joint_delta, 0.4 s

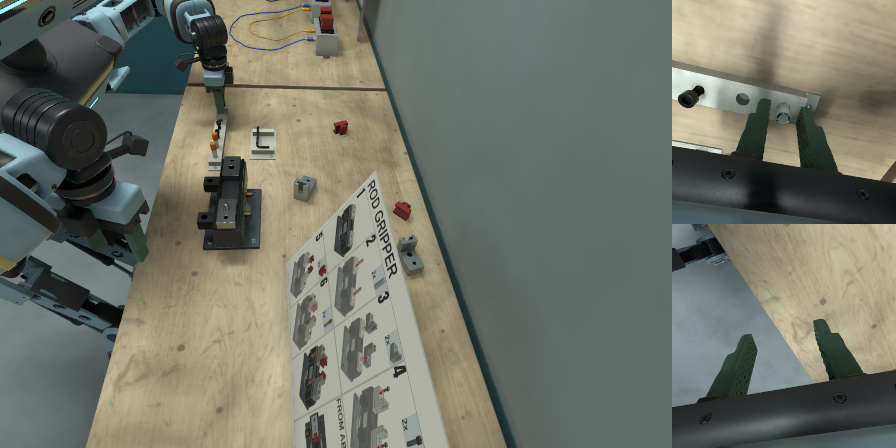R joints 158 64 -94 126 -58 104 -15, 357 -282 212, -1 0 -100, 99 -17 -1, 56. L joints 139 86 -105 138 -87 91 -120, 340 360 38, 0 0 -100, -14 99 0, 26. Torso joints 357. Base. Camera 644 -622 694, 5 65 -75, 100 3 9

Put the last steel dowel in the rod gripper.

L499501500502498498501500 B500500500
